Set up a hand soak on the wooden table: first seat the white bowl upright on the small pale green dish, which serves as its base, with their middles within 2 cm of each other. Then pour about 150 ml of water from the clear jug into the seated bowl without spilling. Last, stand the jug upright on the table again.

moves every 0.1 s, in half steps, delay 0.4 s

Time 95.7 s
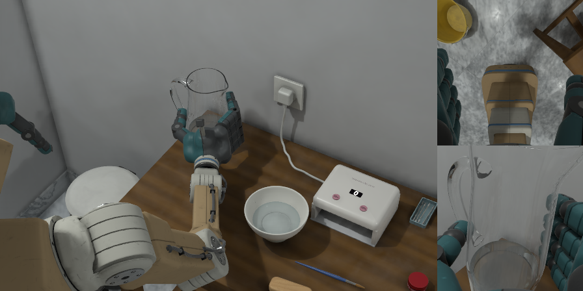C544 R483818601502500600600490498104t500431681i543561683m514561683r486561683l457561683e480785457 L367790542500600499598500522156t500597680i543407683m514407683r486407683l457407683e350752466

hold
hold
R497488493500500500500
R499490494
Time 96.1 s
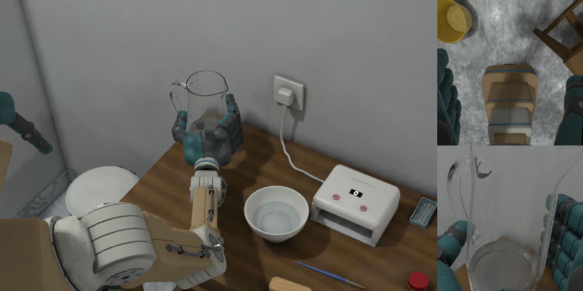C544 R483820601501500600600490499104t500431681i543561683m514561683r486561683l457561683e479784458 L367790542500600499598500522156t500597680i543407683m514407683r486407683l457407683e350752466

R499492494
R498490496
R496490495
R498490496
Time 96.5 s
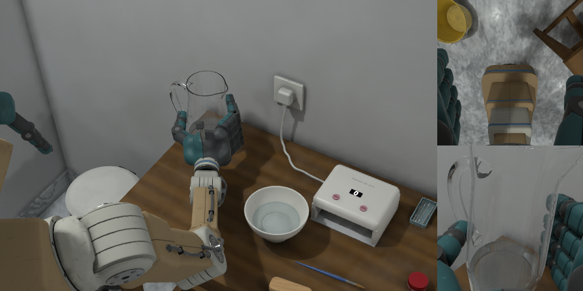C544 R483820601501500600600490499104t500431681i543561683m514561683r486561683l457561683e479784458 L367790542500600499598500522156t500597680i543407683m514407683r486407683l457407683e350752466

R499492494
R499492494
R497492493
hold
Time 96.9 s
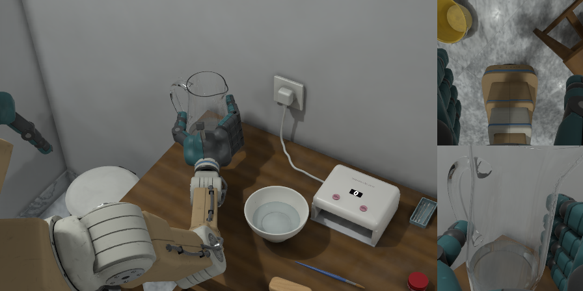C544 R483821601501500600600490499104t500431681i543561683m514561683r486561683l457561683e479784459 L367790542500600499598500522156t500597680i543407683m514407683r486407683l457407683e350752466

R496490495
R496492495
hold
R497494493
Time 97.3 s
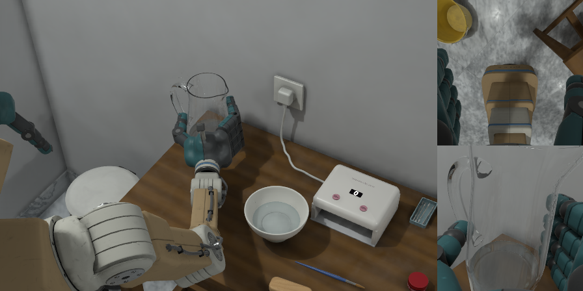C544 R484821601501500600599490499104t500431681i543561683m514561683r486561683l457561683e479784459 L367790542500600499598500522156t500597680i543407683m514407683r486407683l457407683e350752466

R499496494
hold
R499498494
R499500494
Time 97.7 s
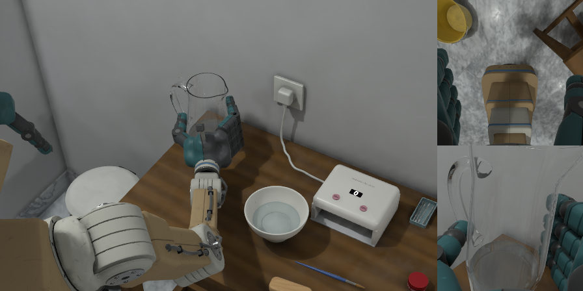C544 R483822601501500600599490499104t500431681i543561683m514561683r486561683l457561683e478784460 L367790542500600499598500522156t500597680i543407683m514407683r486407683l457407683e350752466

R499490494
hold
hold
hold
